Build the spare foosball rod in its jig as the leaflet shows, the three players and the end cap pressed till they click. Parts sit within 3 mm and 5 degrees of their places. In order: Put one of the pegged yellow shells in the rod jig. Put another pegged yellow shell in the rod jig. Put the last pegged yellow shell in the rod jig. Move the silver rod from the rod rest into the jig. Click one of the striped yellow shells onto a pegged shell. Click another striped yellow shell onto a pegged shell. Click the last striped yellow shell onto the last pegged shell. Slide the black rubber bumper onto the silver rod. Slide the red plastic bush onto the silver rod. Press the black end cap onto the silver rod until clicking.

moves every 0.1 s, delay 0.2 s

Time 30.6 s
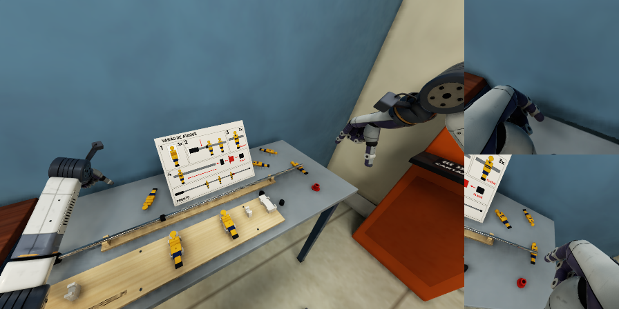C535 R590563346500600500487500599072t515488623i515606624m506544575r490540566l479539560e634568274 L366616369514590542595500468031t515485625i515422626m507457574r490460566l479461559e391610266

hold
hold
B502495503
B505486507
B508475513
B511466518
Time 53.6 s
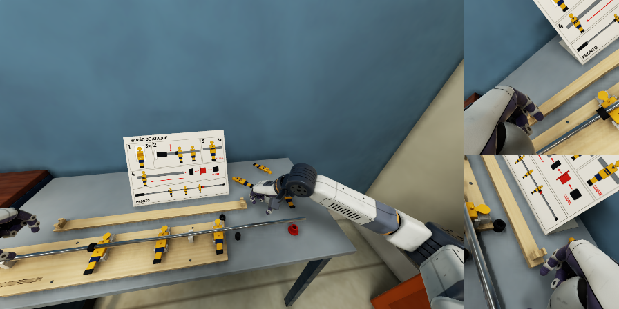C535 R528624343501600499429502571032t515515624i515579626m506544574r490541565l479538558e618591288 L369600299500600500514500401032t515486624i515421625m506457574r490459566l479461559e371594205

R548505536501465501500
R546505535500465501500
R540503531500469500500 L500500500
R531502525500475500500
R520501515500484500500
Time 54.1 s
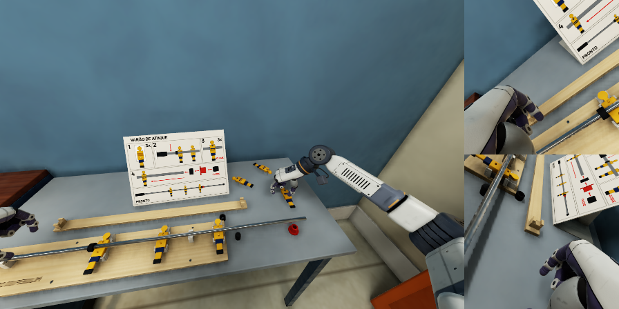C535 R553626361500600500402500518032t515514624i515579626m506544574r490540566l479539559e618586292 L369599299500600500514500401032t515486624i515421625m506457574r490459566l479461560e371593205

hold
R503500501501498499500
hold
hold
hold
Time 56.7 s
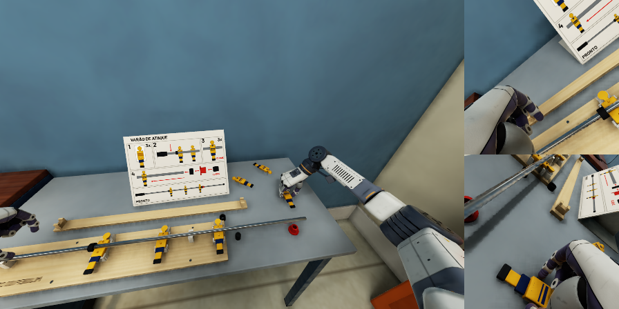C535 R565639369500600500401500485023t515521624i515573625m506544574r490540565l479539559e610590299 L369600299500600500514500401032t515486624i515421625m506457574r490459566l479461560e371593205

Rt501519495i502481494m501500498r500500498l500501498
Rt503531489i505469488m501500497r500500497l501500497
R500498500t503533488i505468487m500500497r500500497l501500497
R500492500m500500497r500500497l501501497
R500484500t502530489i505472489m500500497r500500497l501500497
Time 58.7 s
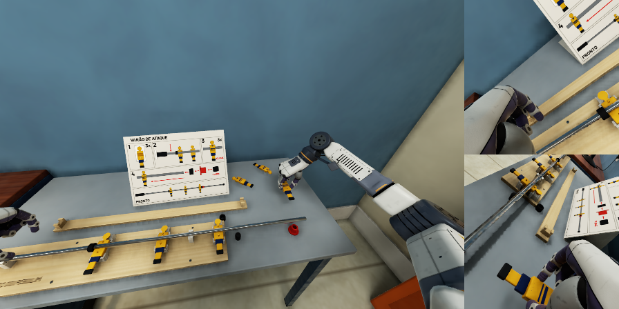C535 R558621364500600500401500485016t516525624i515567625m507545563r490543557l478542551e613584298 L369600299500600500514500401032t515486624i515421625m506457574r490459566l479461560e371593205

R443494465t501515497i503485496e494504503
R443496465500499500500t500513497i502487496
R443497465t500511498i502489497
R443500465501499501500t500508498i501492498
R443502465t500507499i501493499
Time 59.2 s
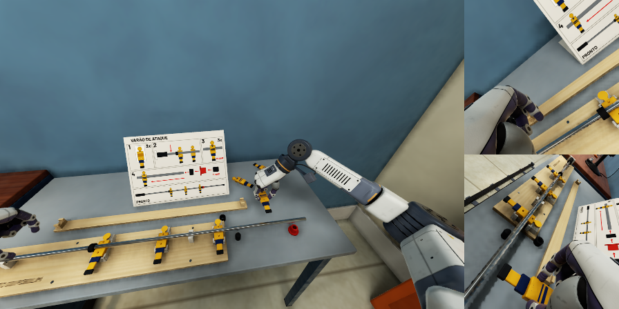C535 R529618346501600501401501484016t516525624i515567625m507545562r490543556l478541551e610587299 L369600299500600500514500401032t515486624i515421625m506457574r490459566l479461560e371594205

R444503465t500506499i501494499m500500501
R446503466l500500501
R449504467501499500500t500505499i500495499m500499502r500500501
R456505471t500503499i500497499m500499503r500499502l501499502
R466504478i500498499m500499503r500499503l501499503
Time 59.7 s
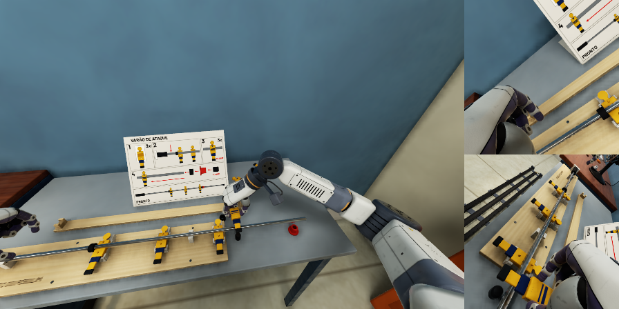C535 R504618331500600502401500483017t515524624i515567625m507545563r490543556l478541551e598593305 L369600299500600499514499401032t515486624i515421625m506457574r490459566l479461560e371594205

R480503487t500502500m500500504r500499503l501499503
R491501494t500506499i501494499
Rt501512498i502488498m500500501
Rt501518495i502482495m500500498r500501498l500501499
Rt501516496i502484496m500500497l500501498
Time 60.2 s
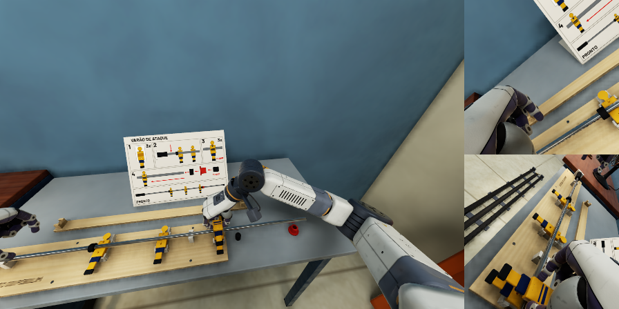C535 R489620321500600503402501483017t515524624i515568625m507544568r490541560l479540555e588596309 L369600299500600499514500401032t515486624i515421625m506457574r490459566l479461560e371594205

R501501500t501510498i501490498m500500497r500501497
R501508497500502500500t500507498i501493498m500500497l500501498
R502516495501504501500t501504499i501495498m500501499
R502519495t501503500i501496499m500500501r500500501l501500500
R502516498t501505499i501495499m500500502r500499502l501499502
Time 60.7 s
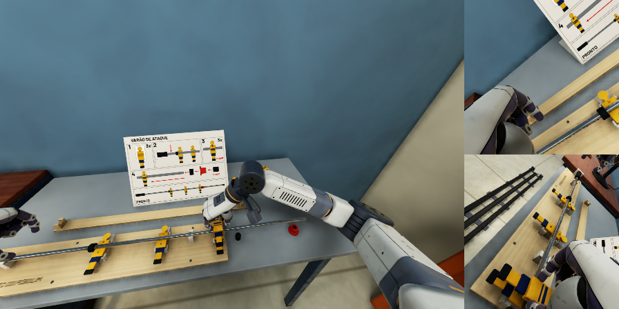C535 R489621321500600503401501483016t515525624i515567626m507544564r490543557l478541552e588597309 L369600299500600500514500401032t515486624i515421625m506457574r490459566l479461560e371594205

R500512500t500510498i501491498
R499510501t500513497i501488497r500500499l500499500
Rm500500498l500501498
Rm500501498r500501498
Rt501511498i502490498m500501498
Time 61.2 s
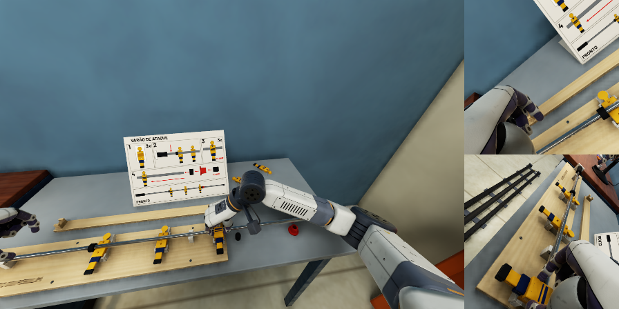C535 R490629320499600504401500486016t515525624i515567625m507544566r490542558l479541553e590600306 L369600299500600500514500401032t515486624i515421625m506457574r490459566l479461560e371594205

Rt501510498r500501499
Rt501509498i502491498
R500502500t501515496i502485496
R501503500t502524493i503477492
R501505500t502525492i503476491
R501506500i504476491
Ri504477492
R501506500
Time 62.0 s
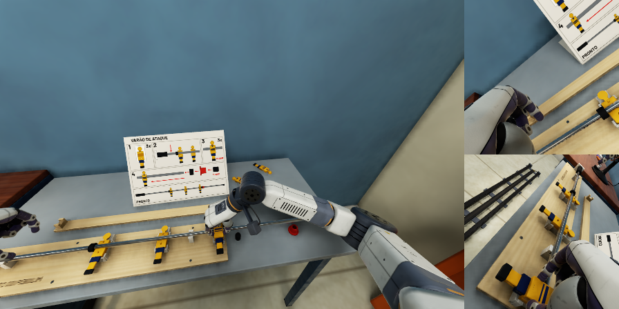C535 R490629320499600504401500486015t515526624i515567625m507545563r490543557l478542551e590601306 L369600299500600500514500401032t515486624i515421625m506457574r490459566l479461560e371594205

R500505500
R500502500t502523493i503478493
R500499500
R500498500t503522494i504479494m500500499
R500497500t502520495i503480494
Rt502518495i503482494
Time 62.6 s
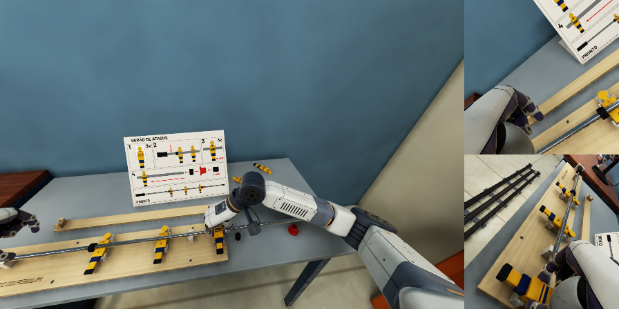C535 R490629320499600504401500486015t515526624i515567625m507545563r490543557l478542551e590601306 L369600299500600500514500401032t515486624i515421625m506457574r490459566l479461560e371594205

Rt501516496i502484495l500500499
Rt501513497i502487497
Rt501512497i502488497
Rt501509498i502491498
R500501500t500503499i500497499
R500502500t500499500i500501500
Rt500497500i500503500
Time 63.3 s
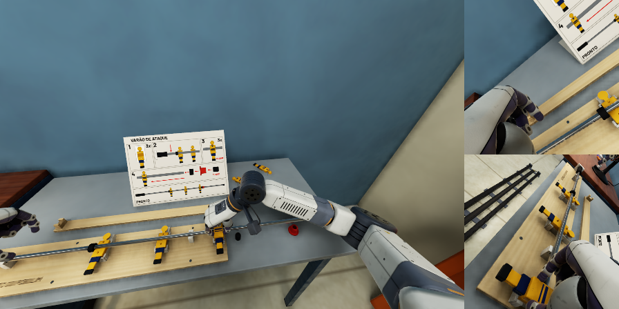C535 R490628320499600504401500486016t515525624i515567625m507545562r490543556l478542551e590601306 L369600299500600500514500401032t515486624i515421625m506457574r490459566l479461560e371594205

R501499500t500495500i500505500
R500490500t500490500i500510500m500499505r500498503l501498502
R502479500500501500500t500493500i500508500m500498507r500499503l500498505e501488508
R512470502500506500500m499499508r500498506l500499504
R527469505500514499500i500501500m499500506r500499504l500499506
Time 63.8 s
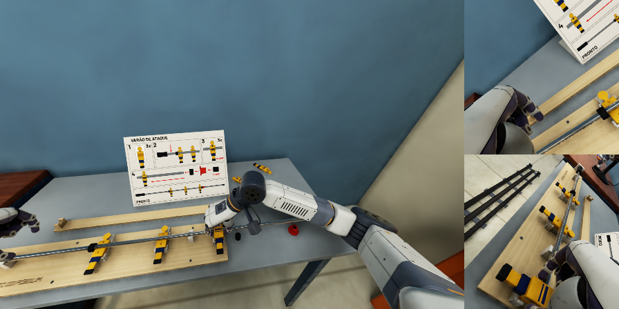C535 R490628320499600504401500486025t515519624i515574625m507545564r490543557l478541551e590600306 L369600299500600500514500401032t515486624i515421625m506457574r490459566l479461560e371594205

R546476509499524500500m500500504
R562486512499532500500m500500503r500500502
R570493514499536500500r500500502l501500502
R570494514500536500500r500500502
R569494514500536500500r500500502
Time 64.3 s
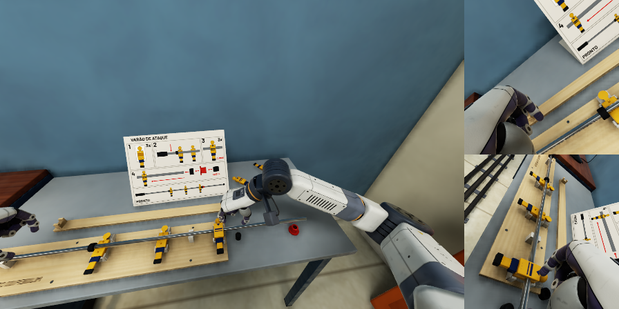C535 R506615323500600503401500516031t515515624i515578625m506543573r490541563l478539559e606592301 L369600299500600500514500401032t515486624i515421625m506457574r490459566l479461560e371593205

R569493514499536500500
R570493514499536500500
R570493515500536500500
R571494516500537499500
R570494516500537500500
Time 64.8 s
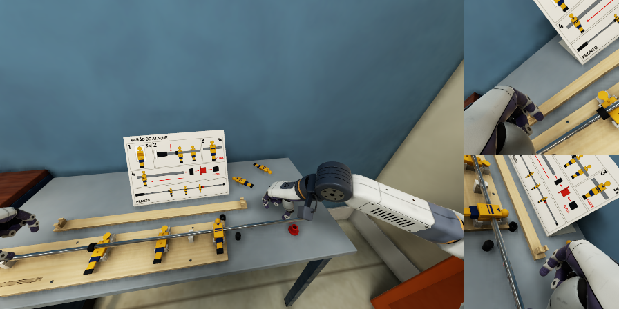C535 R541612330501600501429500570031t515515624i515578625m506543574r490541566l479539560e631577276 L369600299500600500514500401032t515486624i515421625m506457574r490459566l479461560e371594205

R570494515500537500500
R570495514500536500500
R570495514500536500500
R572495515500536500500
R571495514500537500500
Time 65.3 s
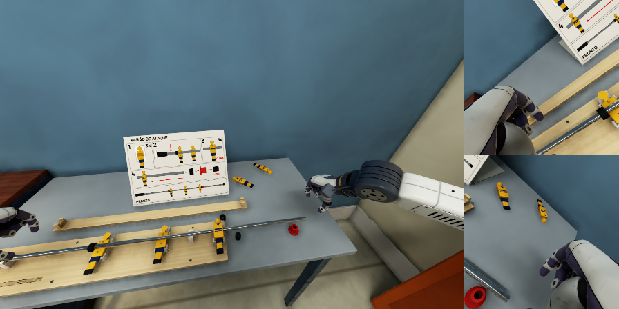C535 R575609337501600500484500599031t515515624i515578625m506543574r490541566l479539560e640556256 L369600299500600500514500401032t515486624i515421625m506457574r490459566l479461560e371593205

R572494513500537500500
R570494512500537500500
R568494512500536500500
R566495513500535500500
R562497512500532500500
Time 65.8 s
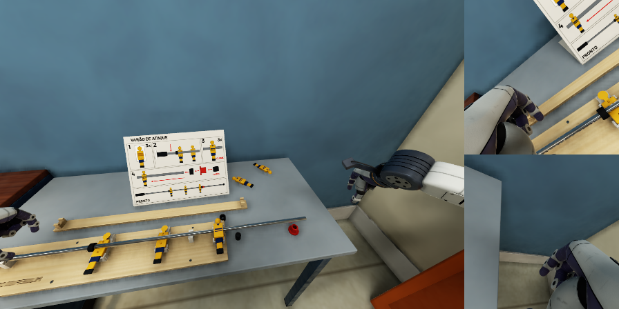C535 R611606344500600500545500589031t515515624i515578625m506543574r490541566l479539560e640547249 L369600299500600500514500401032t515486624i515421625m506457574r490459566l479461560e371593205

R550498511500526499500
R536498509500519499500
R518499506500510499500
hold
hold
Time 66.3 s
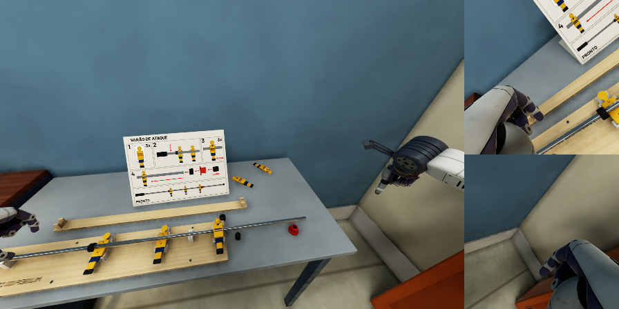C535 R637604348500600500581500559031t515515624i515578625m506543574r490541566l479539560e640553253 L369600299500600500514500401032t515486624i515421625m506457574r490459566l479461560e371593205

hold
hold
B500500503
B500500512
B500500525
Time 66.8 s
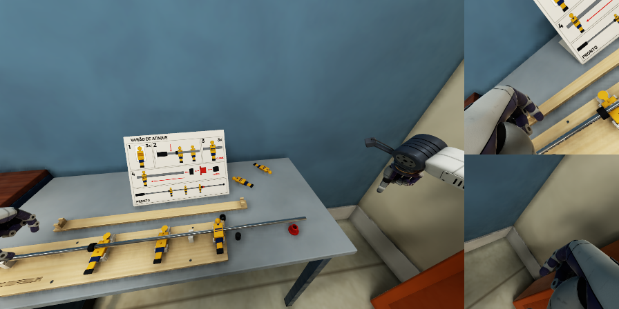C535 R640604350500600500584500554031t515515624i515578625m506543574r490541566l479539560e640554255 L369600299500600500514500401032t515486624i515421625m506457574r490459566l479461560e371593205

B500500539
B500500552
B500499562
B500499570
B500499575
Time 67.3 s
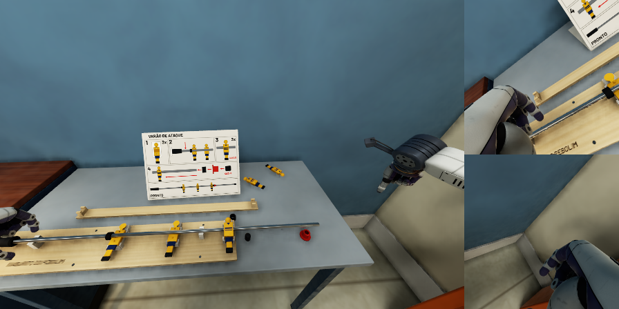C535 R640604350500600500584500554031t515515624i515578625m506543574r490541566l479539560e639554258 L369600299500600500514500401032t515486624i515421625m506457574r490459566l479461560e371593202

B500500578
B500500579
B500499578
B500499572
B500500564
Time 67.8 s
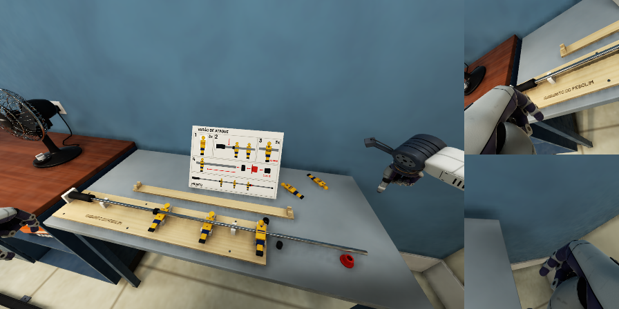C535 R640604350500600500584500554031t515515624i515578625m506543574r490541566l479539560e640554255 L369600299500600500514500401032t515486624i515421625m506457574r490459566l479461560e371594205

B500500555
B500500544
B499500533
R501500499 B500500518
R501500499
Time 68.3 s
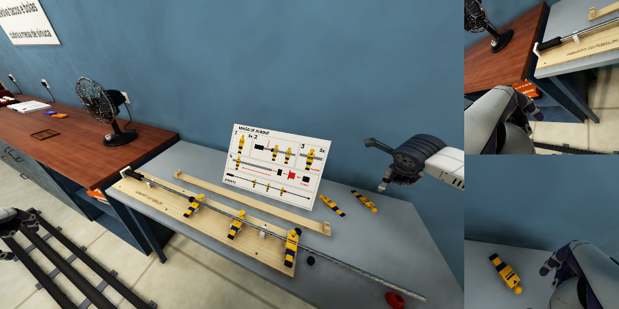C535 R640604350500600500584500554031t515515624i515578625m506543574r490541566l479539560e640554255 L369600299500600500514500401032t515486624i515421625m506457574r490459566l479461560e371594205

hold
hold
hold
hold
hold
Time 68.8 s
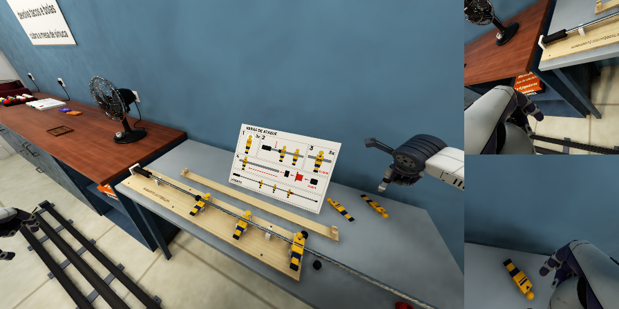C535 R640604349500600500584500554031t515515624i515578625m506543574r490541566l479539560e640554254 L369600299500600500514500401032t515486624i515421625m506457574r490459566l479461560e370593205

hold
R510513504500506500500
R520527508500513500500
R530543513500520500500
R534548516500523500500
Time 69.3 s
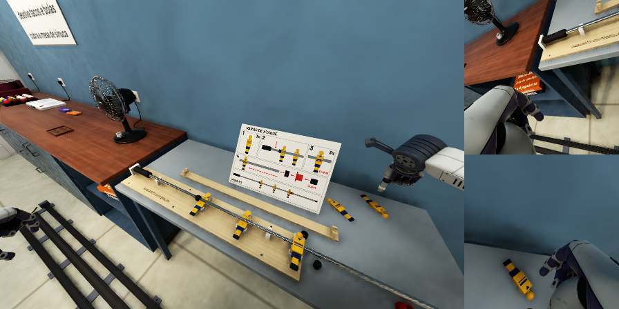C535 R640604350500600500584499554031t515515624i515578625m506543574r490541566l479539560e640555255 L369600299500600500514500401032t515486624i515421625m506457574r490459566l479461560e371593205

R529544513500521500500
R521533509500516500500
R511517504500509499500
hold
hold
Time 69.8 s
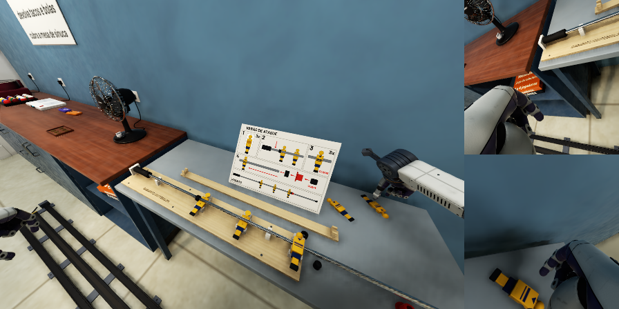C535 R654625356499600500597501522031t515515624i515578625m506544574r490541566l479539560e636570266 L369600299500600499514499401032t515486624i515421625m506457574r490459566l479461560e370593204

hold
hold
R501516502
R502531502500501500500
R502534501
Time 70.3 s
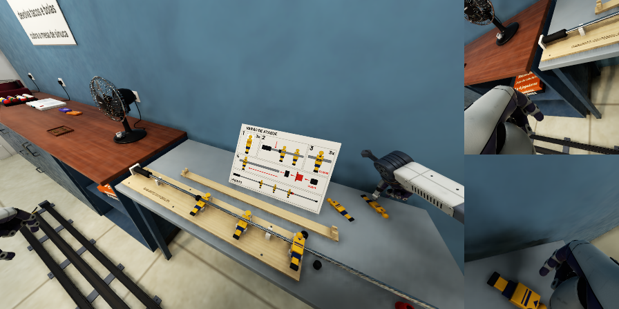C535 R656627356500600500598500519031t515515624i515578625m506543574r490541566l479539560e636572268 L369600299500600500514500401032t515486624i515421625m506457574r490459566l479461560e371593205

R502523501
R501512500
R500506499
hold
hold
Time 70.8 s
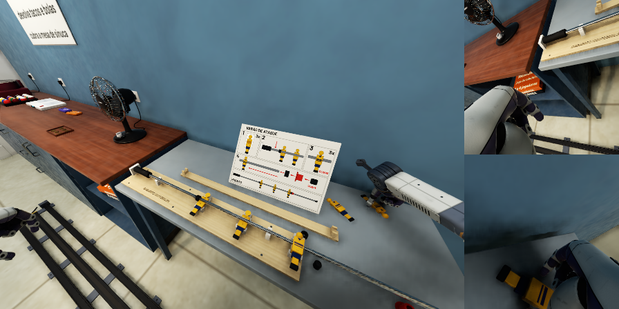C535 R656638357500600500598500518031t515515624i515578625m506544574r490541566l479539560e634577269 L369600299500600500514500401032t515486624i515421625m506457574r490459566l479461560e371593205

Rt500506500i500494500
Rt500504500i500496500
R500500500t501515498i501485498m500500498r500500498l500500498
Rt500504500i500494500m500500501r500499500l500500499
Rt500503500i500496500m500500501
Rt500505499i500494499m500500501
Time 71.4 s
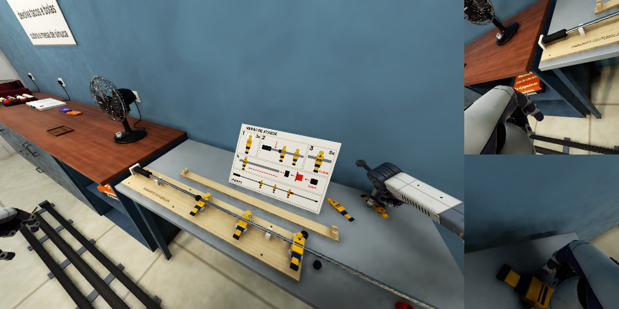C535 R657639357500600500598500518021t515521624i515572625m506543574r490541565l479539559e634577269 L369600299500600500514500401032t515486624i515421625m506457574r490459566l479461560e371593205

Rt502519495i503480494m500500497r500501498l500501498
Rt503531489i505470488r500500497l500500497
R500499500t503528490i504473489m500500497l501500497
R500493500t502526492i504474491m500500497r500500497l501501498
R500485500t502523493i504478492m500500497r500500497l501501498
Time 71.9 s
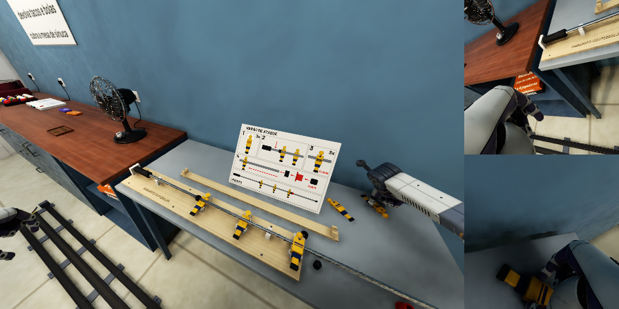C535 R657639357500600500598500518014t515525624i515566625m506543572r490540564l479540557e634577269 L369600299500600500514500401032t515486624i515421625m506457574r490459566l479461560e371593205

R500474501t501518495i503482494m500500497l500500498
R499466500t501514497i503487497m500500497r500500497l500500498
R499466500t501510498i502491498m500500497l500500498
R499473500t500507499i501494499m500500497r499501498l500501498
R500485500t500505499i500495499m500501498
